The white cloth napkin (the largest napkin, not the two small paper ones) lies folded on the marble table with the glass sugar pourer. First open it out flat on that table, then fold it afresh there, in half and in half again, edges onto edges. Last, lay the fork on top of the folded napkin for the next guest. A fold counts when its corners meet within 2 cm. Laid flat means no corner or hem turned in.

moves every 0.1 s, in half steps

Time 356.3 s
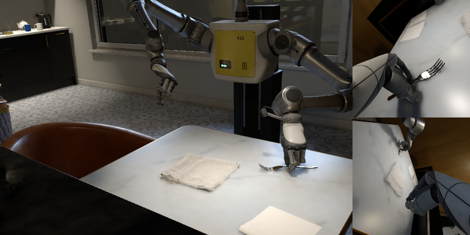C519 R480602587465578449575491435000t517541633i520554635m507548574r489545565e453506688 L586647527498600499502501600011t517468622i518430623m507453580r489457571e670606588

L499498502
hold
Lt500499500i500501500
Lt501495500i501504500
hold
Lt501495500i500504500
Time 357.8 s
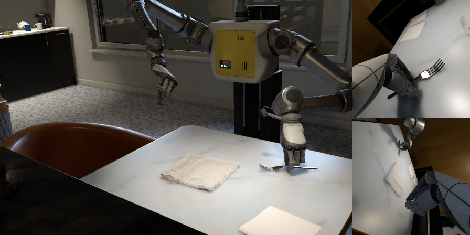C519 R480602587465578449575491435000t517541633i520554635m507548574r489545565e453506688 L586647527498600499502501600000t518457622i519439623m507453577r489457569e670606588

Li501504499m500500497r500500497
Lt500495498m500500497r500500497
Lt500495498m500500497r500500497
Lt500495498m500500497r500499497
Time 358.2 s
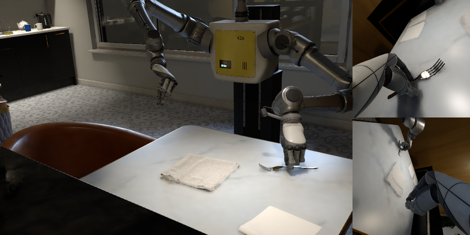C519 R480602587465578449575491435000t517541633i520554635m507548574r489545565e453506688 L586647527498600499502501600000t518457622i519439624m507453573r489457565e670606588

hold
L499496502t500496499m500499497r500499498
L499492502
L499488502t500496499r500499499
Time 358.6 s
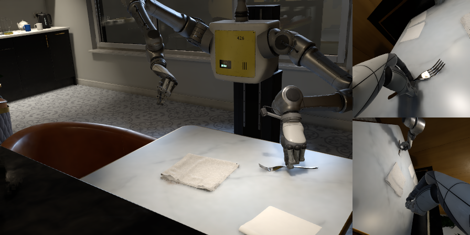C519 R480602587465578449575491435000t517541633i520554635m507548574r489545565e453506688 L586646527498600499502501600000t518457622i520440623m507452570r489455562e670606587

L501484503
L501480503t500495498i500504498
L500478504
L499474502
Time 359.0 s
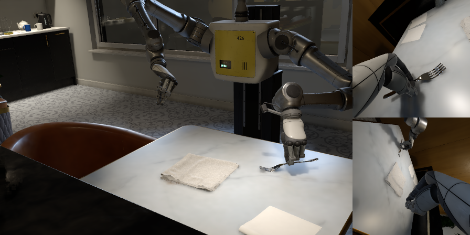C519 R480602587465578449575491435000t517541633i520554635m507548574r489545565e453506688 L586643527498600499502501600000t519456622i519440623m507452570r489455562e670605587

L499470502
L501456503
L501444503e500470483
L501448503
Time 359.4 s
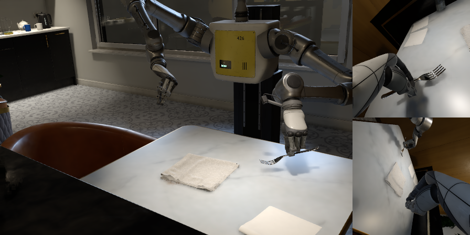C519 R480602587465578449575491435000t517541633i520554635m507548574r489545565e453506688 L586634527498600498502502600000t519456622i519440623m507452570r489455562e671601585

Ri500502500 L501462503
L501480503
hold
hold
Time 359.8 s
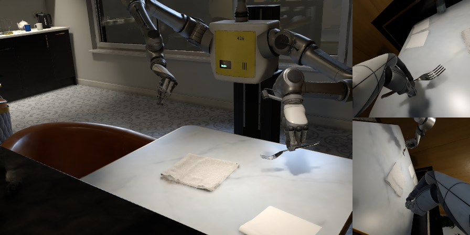C519 R480602587465578449575491435000t517541633i520554635m507548574r489545565e453506688 L586631527498600499502501600000t519456622i519440623m507452570r489455562e671598584

L486496503
L469494503499498502500
L447492505500498504500
L431492506500498506500
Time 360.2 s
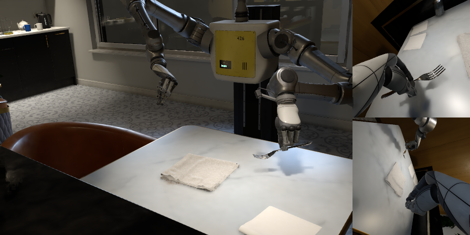C519 R480602587465578449575491435000t517541633i520554635m507548574r489545565e453506688 L579630527496600499501501600000t519456622i519440623m507452570r489455562e666600581

L422490507500498506500
L420488508500496506500
L418490507500496506500
L418490507499496508500
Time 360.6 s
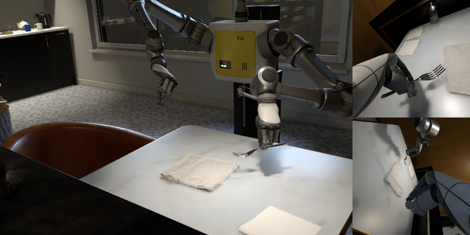C519 R480602587465578449575491435000t517541633i520554635m507548574r489545565e453506688 L562628528491600499498501600000t519456622i519440623m507452570r489455562e650606576

L421492506499498508500e425512482
L420494508499498508500e427510485
L420496508498498506500t500495498e423512488
L420502508498496506500t500495498e422514491
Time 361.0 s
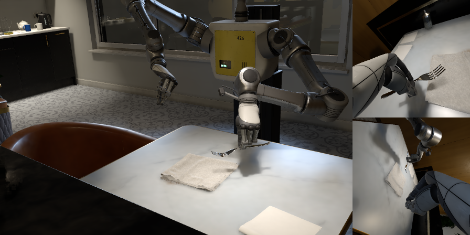C519 R480602587465578449575491435000t517541633i520554635m507548574r489545565e453506688 L545628529487599498496501600000t519456622i519440623m507452570r489455562e635608573

L421504506499496508500t500495498i501504499e425512495
L420508508499496508500t500495498e426512497
L420508508500496506500t500495498
L421508506500496506500t500495498
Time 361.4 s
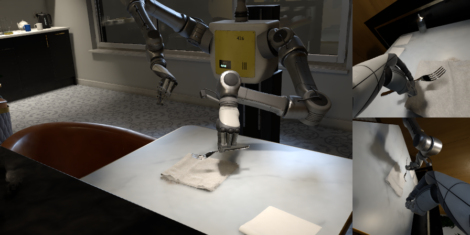C519 R480602587465578449575491435000t517541633i520554635m507548574r489545565e453506688 L528630530482598498493500600000t519455622i520440624m507452570r489455562e620611572

L422510507497498507500t500495498
L429514507497498507500t500495498
L446524507t500495498
L466528504t499495498
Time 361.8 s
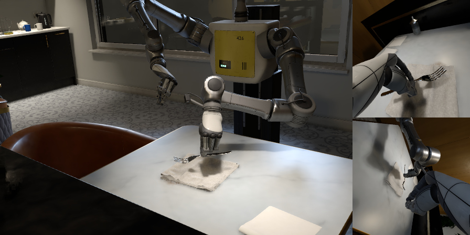C519 R480602587465578449575491435000t517541633i520554635m507548574r489545565e453506688 L514634531479598497491501600000t519455622i520440624m507452570r489455562e607612574

L484526502t499495498
L493518502t499495498
L497508501t499495498
L499502502t499495498
